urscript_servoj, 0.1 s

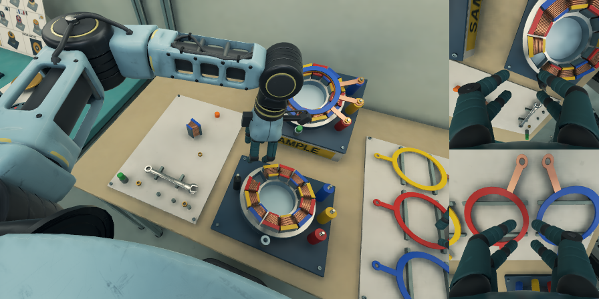R joints 114 88 -125 116 -94 79 28, 388 -396 966, 0 0 -100, -100 0 0, 21, tips 19 -19 131, 19 19 131, -19 18 131, -19 -19 131. L joints 92 28 -94 106 91 -89 101, 416 60 1015, -2 5 -100, -92 -40 0, 41, tips 18 28 131, 19 -29 131, -19 -28 131, -19 29 131. Torso joints 758. Base. Camera 119 25 1445, 51 21 -83, 38 -93 0
servoj([1.9890, 1.5315, -2.1840, 2.0172, -1.6441, 1.3846, 0.4925]) # right
rq_move(206) # right
set_thumb([0.019, -0.019, 0.131]) # right
set_index([0.019, 0.019, 0.131]) # right
set_middle([-0.019, 0.018, 0.131]) # right
set_ring([-0.019, -0.019, 0.131]) # right
servoj([1.6068, 0.4959, -1.6407, 1.8536, 1.5910, -1.5608, 1.7662]) # left
rq_move(162) # left
set_thumb([0.018, 0.028, 0.131]) # left
set_index([0.019, -0.029, 0.131]) # left
set_middle([-0.019, -0.028, 0.131]) # left
set_ring([-0.019, 0.029, 0.131]) # left
set_torso([0.758])
set_base([0.000, 0.000, 0.0000])

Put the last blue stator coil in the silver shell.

set_thumb([0.019, -0.018, 0.131]) # right
set_middle([-0.019, 0.018, 0.132]) # right
servoj([1.6321, 0.5590, -1.6714, 1.8291, 1.5846, -1.6526, 1.4963]) # left
rq_move(160) # left
set_thumb([0.018, 0.029, 0.131]) # left
set_index([0.019, -0.028, 0.131]) # left
set_ring([-0.019, 0.028, 0.131]) # left
